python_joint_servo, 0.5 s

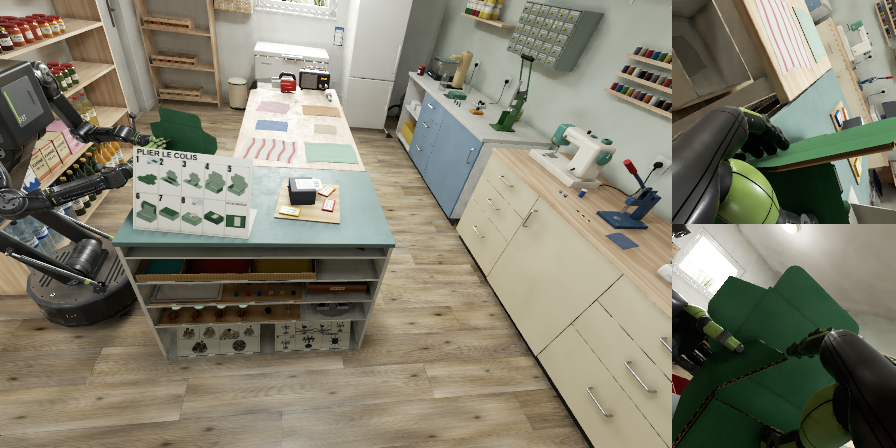R joints 28 37 -42 96 128 -24 -81, 518 -40 953, 40 70 -59, 29 52 81, 96, tips 12 12 124, 21 110 122, 4 143 112, -16 136 106, -36 119 90. L joints 5 20 -26 112 -10 -34 136, 535 86 948, 63 -78 0, -73 -59 34, 68, tips 18 -4 125, 21 -86 125, 4 -89 125, -12 -94 122, -28 -92 108. Torso joints 442. Base. Camera 1001 -1382 1701, 21 75 -63, 98 -17 12
right.servo_j([0.497, 0.648, -0.732, 1.674, 2.232, -0.423, -1.420])
right.gripper.move(0.096)
right.move_thumb(0.012, 0.012, 0.124)
right.move_index(0.021, 0.110, 0.122)
right.move_middle(0.004, 0.143, 0.112)
right.move_ring(-0.016, 0.136, 0.106)
right.move_little(-0.036, 0.119, 0.090)
left.servo_j([0.095, 0.348, -0.455, 1.961, -0.168, -0.587, 2.377])
left.gripper.move(0.068)
left.move_thumb(0.018, -0.004, 0.125)
left.move_index(0.021, -0.086, 0.125)
left.move_middle(0.004, -0.089, 0.125)
left.move_ring(-0.012, -0.094, 0.122)
left.move_little(-0.028, -0.092, 0.108)
torso.move(0.442)
base.move(0.000, 0.000, 0.000)

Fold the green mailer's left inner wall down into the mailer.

right.servo_j([0.523, 0.706, -0.836, 1.770, 2.204, -0.318, -1.349])
right.gripper.move(0.095)
right.move_thumb(0.014, 0.016, 0.125)
right.move_index(0.021, 0.112, 0.121)
right.move_ring(-0.016, 0.135, 0.107)
left.servo_j([0.096, 0.345, -0.456, 1.956, -0.169, -0.585, 2.377])
left.gripper.move(0.064)
left.move_thumb(0.016, -0.008, 0.125)
left.move_middle(0.004, -0.087, 0.125)
left.move_ring(-0.012, -0.093, 0.122)
